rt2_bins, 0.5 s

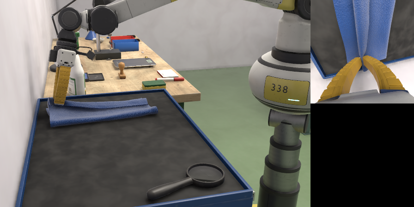R 655 -580 36, 35 3 -94, 56 80 23, 4. Camera 1374 212 421, -80 -49 -35, -52 86 0

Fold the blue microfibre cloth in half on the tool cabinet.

0 128 127 122 128 128 127 180
